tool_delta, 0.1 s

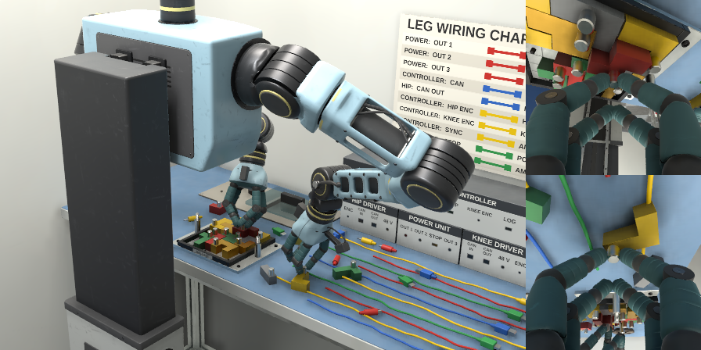R 84 745 1398, -26 93 27, -72 0 -70, 10, tips 19 -13 131, 19 13 131, -19 6 132, -19 -8 131. L -43 719 1536, -17 88 -45, 95 2 -32, 5, tips 19 11 130, 19 -10 130, -19 -5 130, -19 5 130. Base. Camera 787, 0 37 93, 100 -1 0

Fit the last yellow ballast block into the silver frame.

R500500500500500500490t500508497i500488495m500488493r500511494 L500501500500500499495t500479489i501532479m500529479r500471480 B500500500
